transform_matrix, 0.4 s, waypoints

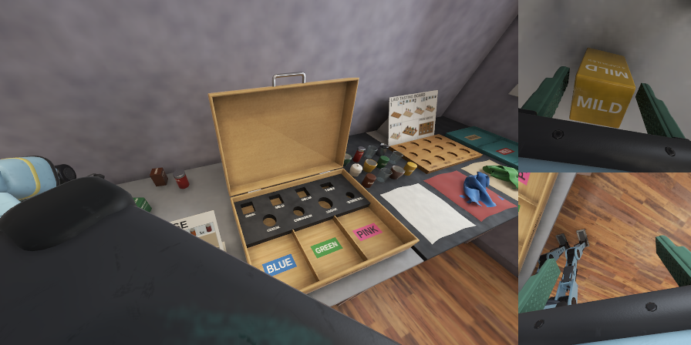R 410 -434 1237, 0 0 -100, 0 -100 0, 110. L 159 789 854, 0 1 -100, -29 -96 0, 77. Base. Head 26 43. Camera 88 36 1446, 66 32 -68, 43 -90 0
right matrix: 1.000 0.001 0.000 0.410 0.001 -1.000 0.001 -0.434 0.000 -0.001 -1.000 1.237; gripper: 0.110
left matrix: 0.957 -0.290 -0.002 0.159 -0.290 -0.957 0.006 0.789 -0.004 -0.005 -1.000 0.854; gripper: 0.077
base: 0.000 0.000 0.000
head: 0.449 0.751

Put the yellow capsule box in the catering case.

right matrix: 1.000 0.000 0.001 0.410 0.000 -1.000 0.000 -0.434 0.001 0.000 -1.000 1.237
left matrix: 0.957 -0.290 -0.002 0.158 -0.290 -0.957 0.006 0.789 -0.004 -0.005 -1.000 0.856; gripper: 0.071
head: 0.448 0.752
